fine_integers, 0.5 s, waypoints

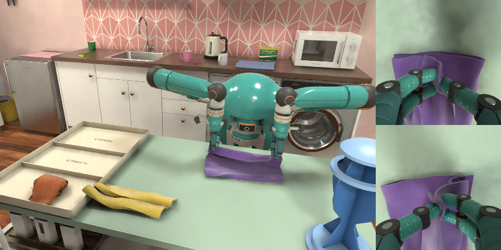R 472 -106 875, -3 0 -100, -99 -10 3, 0, tips 0 -6 141, 12 12 145, -12 11 145. L 461 136 875, -3 0 -100, 99 10 -3, 1, tips 0 9 143, 12 -9 145, -12 -9 145. Base. Camera 1436 46 1408, -88 -24 -41, -27 96 1
47220,-10579,87454,23171,-20864,-308,28,0,-565,14107,1152,1241,14545,-1151,1104,14516,46056,13607,87501,-20917,-23173,258,52,0,879,14304,1152,-888,14486,-1151,-879,14515,0,0,0

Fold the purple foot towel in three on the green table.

49933,-10159,85241,23385,-20691,-197,6,0,910,13348,1151,-481,13763,-1151,-563,13718,49003,13861,84427,-20775,-23343,256,0,0,-1105,13196,1151,617,13759,-1152,821,13715,-6,-8,1
